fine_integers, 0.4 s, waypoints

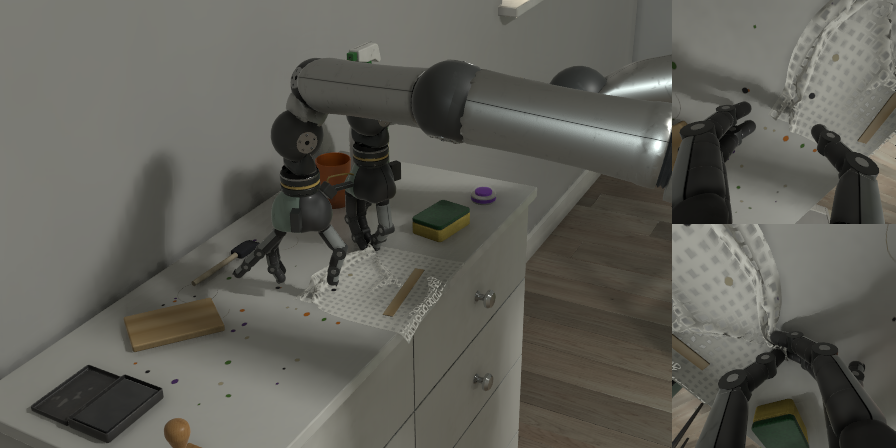R 695 12 20, 1 1 -100, 91 -42 0, 0, tips 0 -7 145, 23 -5 144, 0 10 148, -23 85 142. L 705 203 48, 1 0 -100, -92 -38 -1, 65, tips 0 42 147, 23 -45 149, 0 -41 148, -23 -102 130. Camera -35 1238 776, 49 -75 -45, -85 -52 -5
69489,1190,1952,-26454,-16892,-202,0,0,-726,14500,2303,-533,14371,0,976,14779,-2303,8518,14244,70524,20316,4835,-26058,17386,-164,6530,0,4193,14701,2303,-4549,14851,0,-4107,14846,-2303,-10231,12951

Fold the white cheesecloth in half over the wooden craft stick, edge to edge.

69491,1188,1949,-26452,-16893,-198,0,0,66,14159,2303,-502,14409,0,-110,14366,-2303,8797,14021,70520,20316,4832,-26059,17382,-161,12610,0,7553,14542,2303,-9827,13243,0,-7426,14636,-2303,-10206,12974
